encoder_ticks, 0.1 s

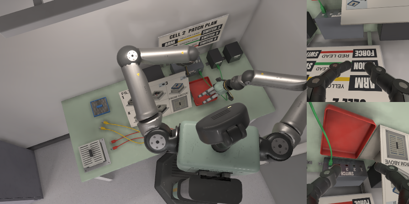R joints 93 39 -115 119 -41 -13 24, 473 -45 184, 18 42 -89, -77 63 14, 54, tips 0 -37 145, 23 103 129, 0 35 146, -23 102 129. L joints 120 28 -118 115 -71 -7 100, 570 157 335, 42 10 -90, -28 96 -2, 20, tips 0 20 145, 23 -103 129, 0 -18 147, -23 -101 131. Torso joints 869. Base. Camera -136 202 1620, 33 6 -94, 10 -99 -3
3108,2492,740,3400,1583,1902,2316,54,0,-37,145,23,103,129,0,35,146,-23,102,129,3419,2371,703,3361,1244,1970,3186,20,0,20,145,23,-103,129,0,-18,147,-23,-101,131,869,0,0,2048

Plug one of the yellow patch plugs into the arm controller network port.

3109,2507,738,3396,1585,1912,2299,55,0,-37,145,23,103,129,0,36,146,-23,102,129,3418,2372,703,3361,1244,1969,3186,20,0,20,145,23,-102,129,0,-17,146,-23,-103,128,869,-4,6,2050
